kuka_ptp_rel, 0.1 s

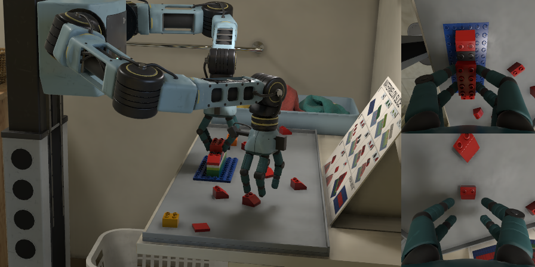R joints 68 47 -76 90 75 -88 -23, 510 -236 59, 0 0 -100, 42 91 0, 45, tips 19 -31 131, 19 31 131, -19 31 131, -19 -31 131. L joints 93 19 -105 105 -91 75 83, 386 6 78, -1 -1 -100, 100 -6 -1, 24, tips 19 17 129, 19 -24 131, -19 -22 131, -19 18 130. Torso joints 683. Base. Camera 552 -1675 559, -12 96 -26, 99 13 3

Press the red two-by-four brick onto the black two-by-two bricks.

R: PTP_REL {A1 0.02, A2 -0.06, A3 0.00, A4 -0.12, A5 0.02, A6 -0.02, A7 -0.06}
R: GRIP(45.8)
L: PTP_REL {A1 -0.01, A2 -0.01, A3 0.02, A4 -0.09, A5 0.05, A6 0.02, A7 -0.09}
L: GRIP(9.6)
